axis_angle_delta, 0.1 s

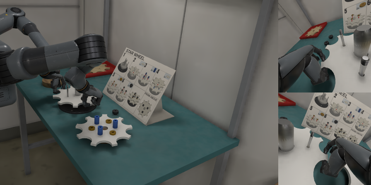R 478 -135 907, 5 18 -98, 98 -21 2, 7, tips 16 29 107, 25 59 109, 6 45 64, -14 43 56. L 426 92 905, 12 -14 -98, -80 -59 -1, 7, tips 17 -29 107, 25 -60 108, 6 -45 63, -13 -42 57. Base. Camera -216 -1130 1539, 65 64 -41, 72 -68 9

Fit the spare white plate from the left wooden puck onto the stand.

right position: 0.0 0.0 0.0; rotation: 0.16 -0.18 0.97 0.1; gripper: 0.7; thumb: 0.0 -0.1 0.0; index: 0.0 0.1 0.1; middle: 0.0 0.0 0.1; ring: 0.0 0.0 0.0
left position: 0.0 0.0 0.0; rotation: -0.32 -0.74 -0.59 0.1; gripper: 0.7; thumb: 0.0 0.1 0.0; index: 0.0 -0.1 0.1; middle: 0.0 0.0 0.0; ring: 0.0 0.1 0.0
base: 0.0 0.0 0.0
